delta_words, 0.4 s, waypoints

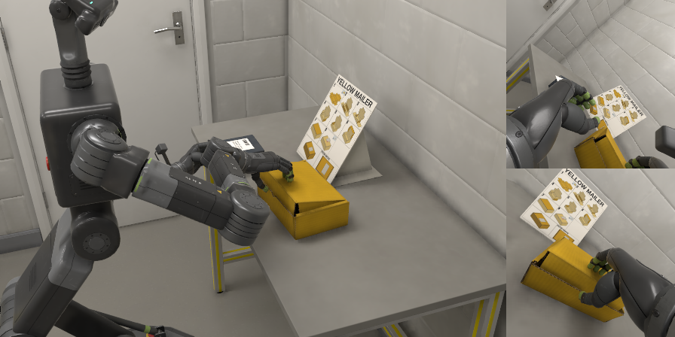R 37 893 1418, 36 92 16, 84 -39 36, 53, tips 15 14 124, 21 81 126, 4 82 125, -12 81 121, -28 83 109. L -115 855 1534, 99 -5 10, 11 5 -99, 24, tips 15 -27 125, 21 -67 126, 4 -66 125, -13 -67 121, -27 -68 110. Base. Camera 1802, -1 51 86, 100 3 0

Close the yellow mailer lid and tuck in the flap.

R left 4 down 15 near 3 tipnear 4 tipleft 8 close 1t500500500i500499500m500497500r500500500l500500500 L right 0 tipaway 0 close 1t500500500i500500500m500501500r500501500l500500500 B500500500
